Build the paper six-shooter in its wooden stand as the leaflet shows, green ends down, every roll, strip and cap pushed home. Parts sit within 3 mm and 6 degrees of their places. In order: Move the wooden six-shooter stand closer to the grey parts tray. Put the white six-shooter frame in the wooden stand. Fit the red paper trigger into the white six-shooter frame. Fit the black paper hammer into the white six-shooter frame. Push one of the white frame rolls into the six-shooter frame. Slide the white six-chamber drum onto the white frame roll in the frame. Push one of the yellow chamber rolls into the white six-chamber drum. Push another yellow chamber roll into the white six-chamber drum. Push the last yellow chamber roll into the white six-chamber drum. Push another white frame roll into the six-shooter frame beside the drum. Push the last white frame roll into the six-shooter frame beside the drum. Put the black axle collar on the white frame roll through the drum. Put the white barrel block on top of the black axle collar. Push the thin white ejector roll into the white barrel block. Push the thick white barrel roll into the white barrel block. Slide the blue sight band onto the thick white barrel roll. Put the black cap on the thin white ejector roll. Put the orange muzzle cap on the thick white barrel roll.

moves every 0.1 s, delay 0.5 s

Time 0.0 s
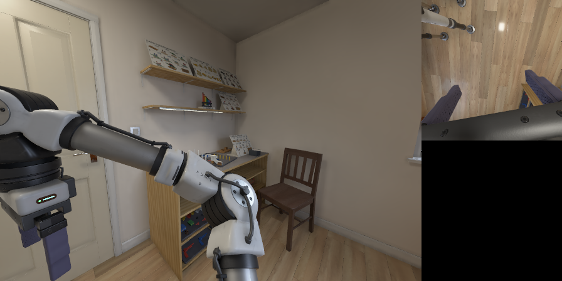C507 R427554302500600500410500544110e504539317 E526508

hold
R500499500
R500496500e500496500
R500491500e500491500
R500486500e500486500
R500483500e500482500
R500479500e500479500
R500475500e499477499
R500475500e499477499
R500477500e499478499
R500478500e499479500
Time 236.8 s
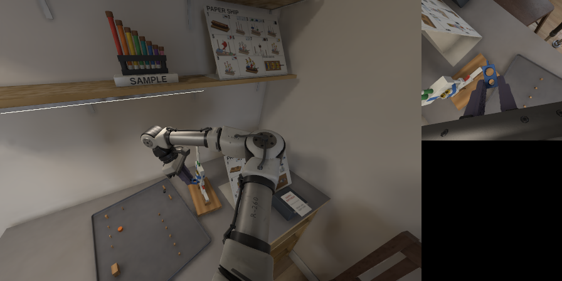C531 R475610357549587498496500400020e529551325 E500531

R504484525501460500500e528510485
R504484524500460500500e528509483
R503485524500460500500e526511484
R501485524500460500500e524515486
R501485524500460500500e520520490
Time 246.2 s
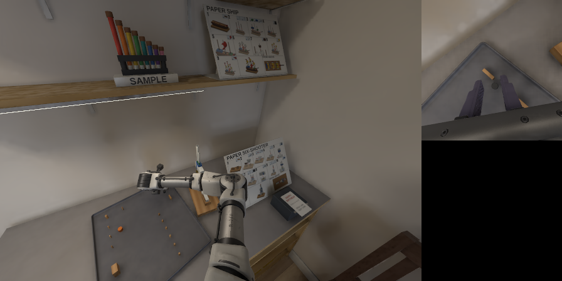C531 R428660389499582557600500502029e515597334 E500531

R500510500
hold
hold
R500500499500500500488
hold
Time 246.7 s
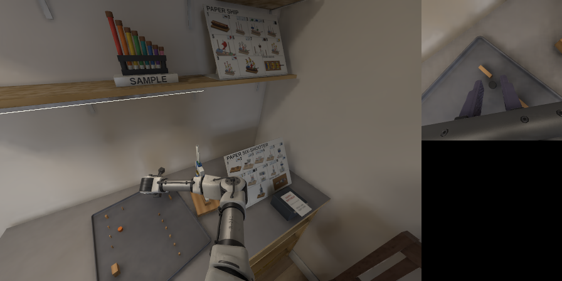C531 R429666389498582557600500502026e516601333 E500531

hold
hold
R500500500500500500496
hold
hold
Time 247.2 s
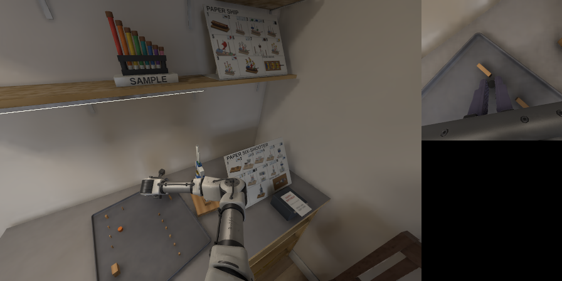C531 R429668389498582557600500502013e515602333 E500531

R500487500
R501473501
R507461501500499500500
R514454502500498499500e517472500
R520451502500496500500
R525452502499495500500
R528454502499495500500
R528455502500495500500
R528455502500494500500
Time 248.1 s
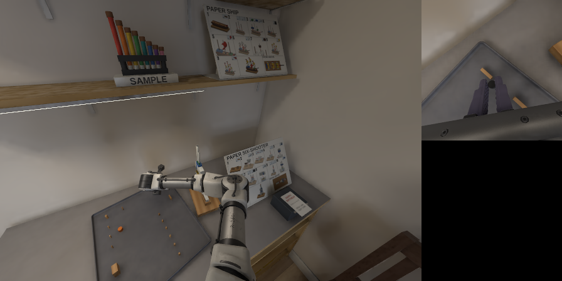C531 R430658389498582558600501503013e518597333 E500531

R529456502500494500500
R530457502500494500500e528478483
R530457502500494500500e526478482
R532458502500494500500
R534459502500493500500
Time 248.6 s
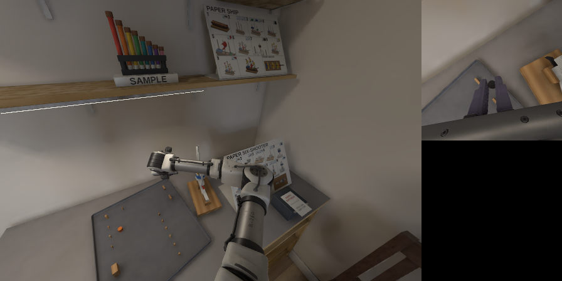C531 R443632390493582557599500512013e533583329 E500531

R536460503500493500500
R537461503500493500500
R534467502500494499500
R529476501499495499500
R520493500499496500500e512500488
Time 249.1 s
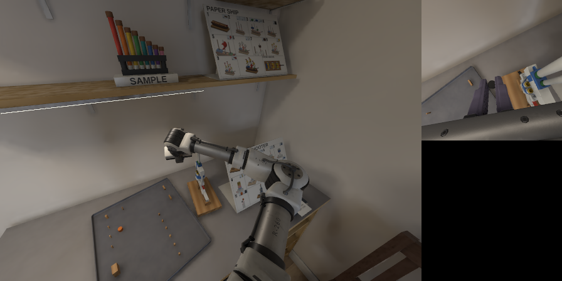C531 R459608391486582556597500523013e549572319 E500531

R512508500
R506518501500499500500
R501521501
R500514500
hold
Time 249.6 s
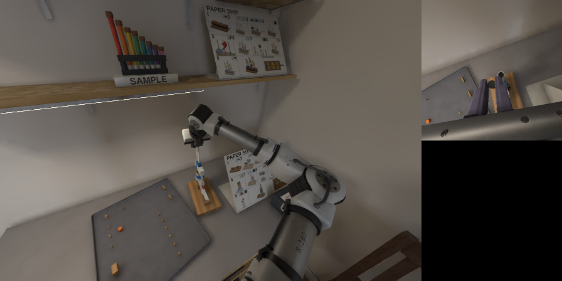C531 R478589391480582554594500535013e559568309 E500531

hold
hold
hold
R500501502
R500503503
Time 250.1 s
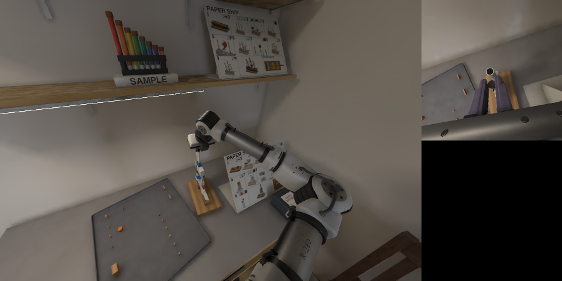C531 R481596391478582553593500537013e562573307 E500531

R500504502
R501504501
R501504500
R500504500
R500505500
R500505500
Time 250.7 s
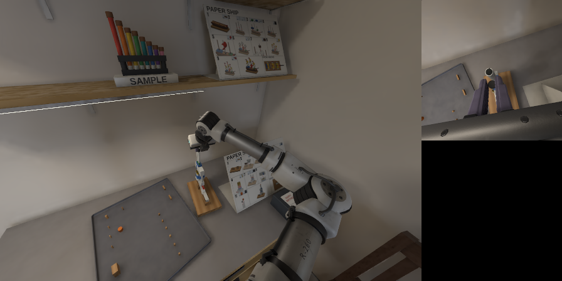C531 R481597392479582553593500537013e562573307 E500531

R500505500
R500504500
R500504500
hold
hold
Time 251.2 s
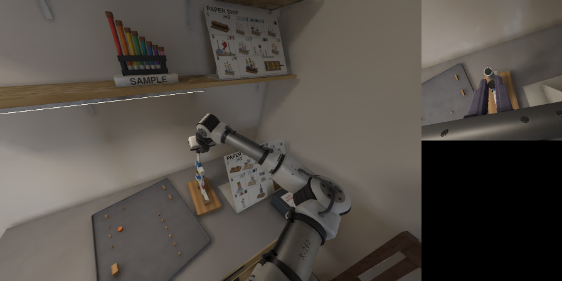C531 R481599392479582553593500537013e562575307 E500531

R500502500
R500501500500500500514
R500501501500500500505
hold
R500500500
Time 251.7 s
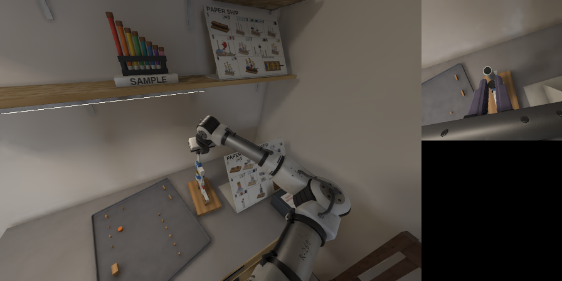C531 R481600392478582553593500537013e563576307 E500531

hold
hold
R500499500
R500494500
R500488500
R497480497e497485501
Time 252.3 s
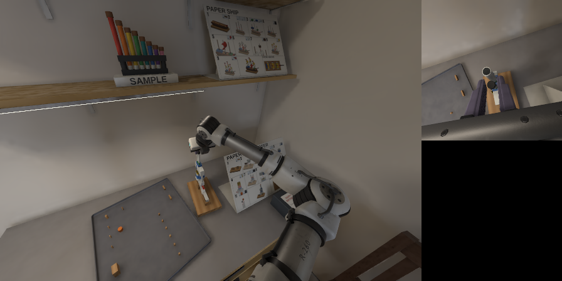C531 R481601392478582553593501537018e563576307 E500531

R491476494500499500516
R483487489500497500500
R474504484500496500500
R466517480500496500500
R462524477500495500500e489505511
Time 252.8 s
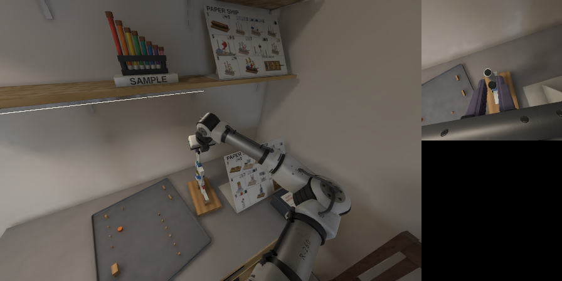C531 R481597392478582553593500537018e562574307 E500531

R461528475500494500500e489506511
R462529475500494500500
R461529475500494500500
R460528475500495500500
R459528475500495500500
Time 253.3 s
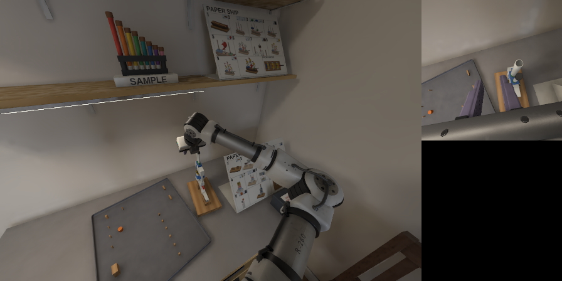C531 R468596384475582552590500543033e559571310 E500531

R459528475499494500500
R459528475499494500500
R460528474500495500500
R461527474500495500500e470509517
R461525475500494501500
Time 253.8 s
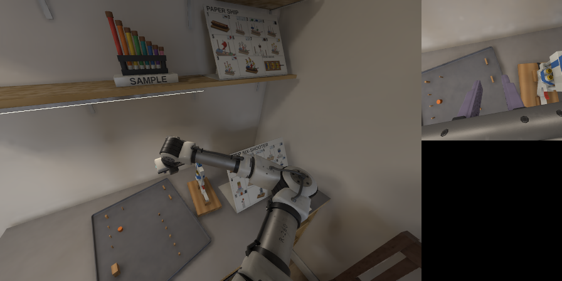C531 R449610372471582550586500551034e552576317 E500531

R460525476500494501500
R460527477500495500500
R461527477500495500500
R462525476500494500500
R462525475500494500500
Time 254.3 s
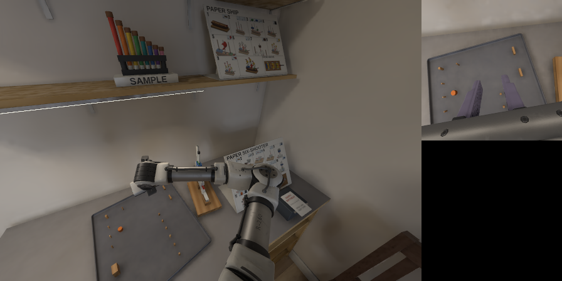C531 R425627357466582546580500560034e537582327 E500531

R463526477500495500500
R471528481500496500500
R482530487500497501500
R491527493
R496522497
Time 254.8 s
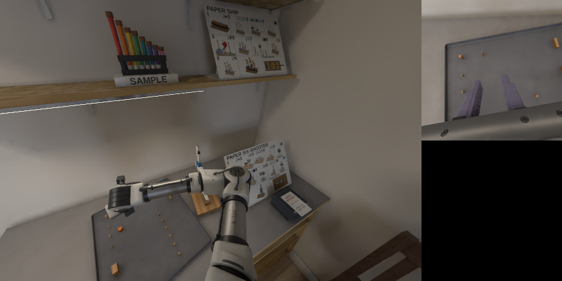C531 R403641344461582542573500568034e517590334 E500531

R499513499
R500504500
hold
hold
R501506501500500500492
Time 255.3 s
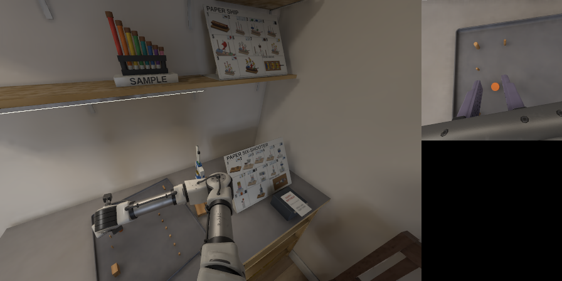C531 R392656337458582539569500572034e504599335 E500531

R502513501
R502517501
R501517501
R500515500
R500512499
R500507500
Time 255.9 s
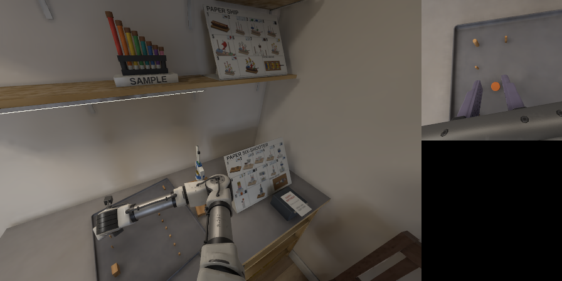C531 R391658337458582539569501572034e504601335 E500531

hold
hold
R500500500500500500488
hold
hold
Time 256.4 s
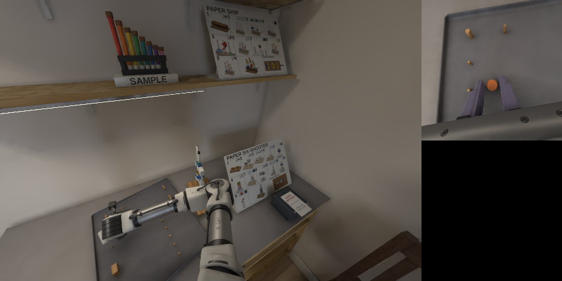C531 R392667337458582539569501572026e504606334 E500531

hold
hold
hold
R501487500500500500495
R503473502
R510463508500501499500
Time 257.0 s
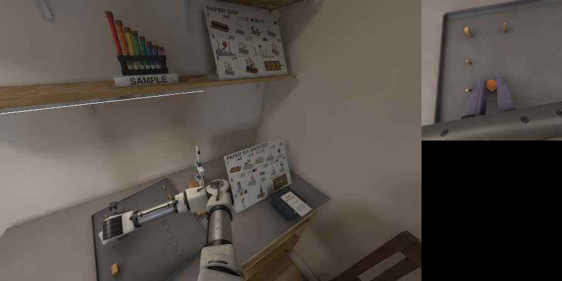C531 R392668337458582539569501572017e504606334 E500531

R519458514500503499500
R530460520500505500500
R538465523500505500500
R540468526500505500500
R539470527500506500500
R538470527500506500500e535477489
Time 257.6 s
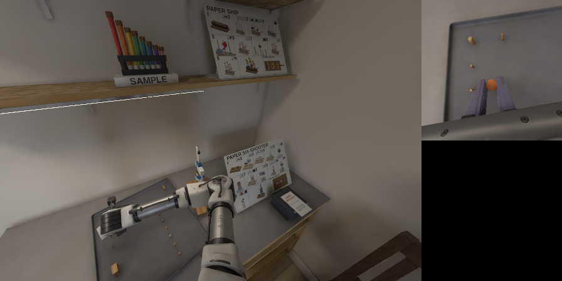C531 R394658339459582540570500572017e506600335 E500531

R538470527500505500500e534478487
R539469528500505500500
R539469529500506500500
R537469528500506500500
R537469527500506500500
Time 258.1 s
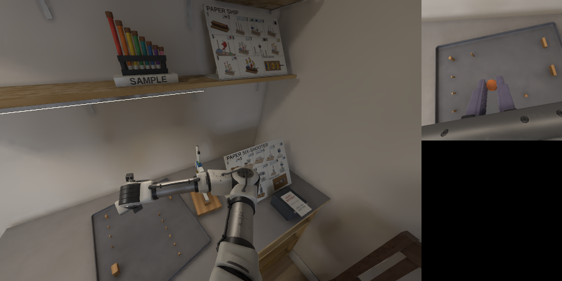C531 R413639351463582544576500565017e525589332 E500531

R538469527500506499500
R539468527500505499500
R539468527500505500500
R539469527500506500500
R539470527500506500500e513486487
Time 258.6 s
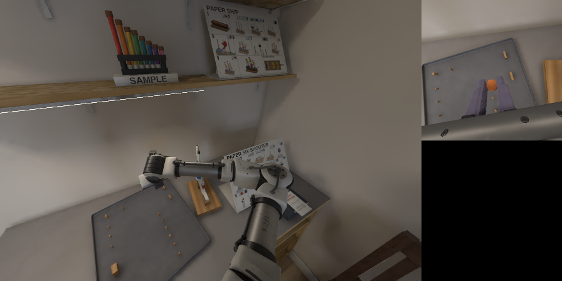C531 R434621366467582547582501557017e543578324 E500531

R539469527500506500500
R538468526501506500500
R536470525501505500500
R531476521500504500500
R524484516500504500500e503492495
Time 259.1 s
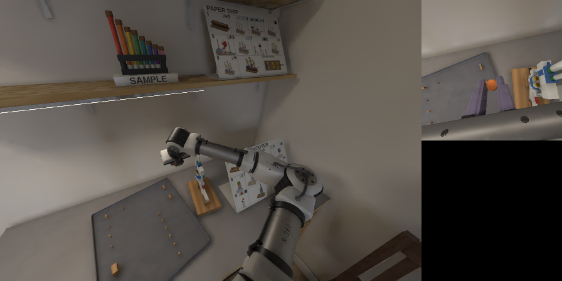C531 R456604380473582550588500548017e553572315 E500531

R514497509
R506508503
R501509501
hold
hold
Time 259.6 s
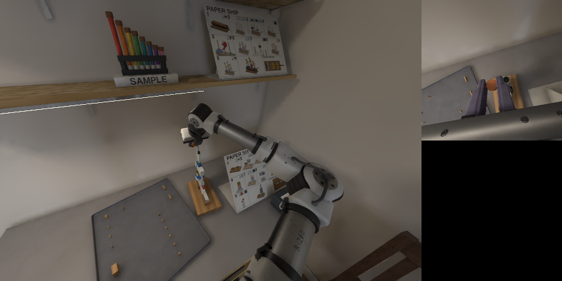C531 R475589394477582552592501539017e558567310 E500531

hold
hold
R501502501
R502504501
R501505501
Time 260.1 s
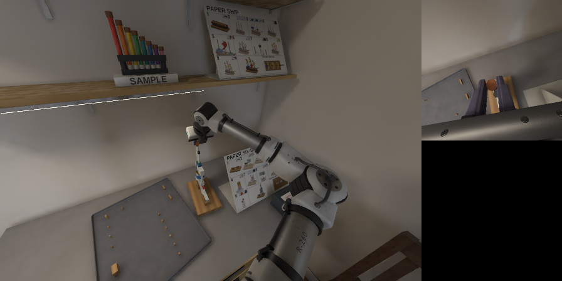C531 R479590396478582553593500537017e559567309 E500531

R500506501
R500506501
R500506500
R500506500
R500505500
R500505500
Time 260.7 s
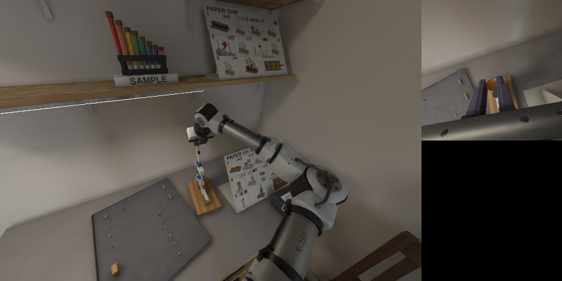C531 R480591396478582553593500537017e559568309 E500531

R500504500
R500503500
hold
hold
R500504500
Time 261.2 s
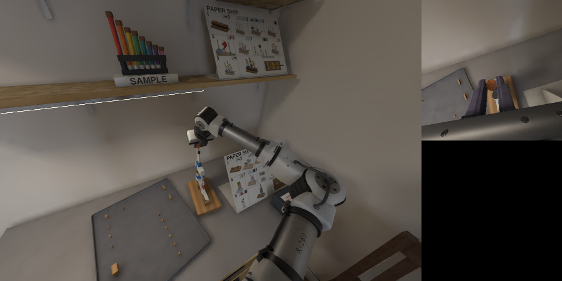C531 R480594397478582553593500537017e559570309 E500531

R500507500
R501508501
R501507501
hold
hold
R500507501
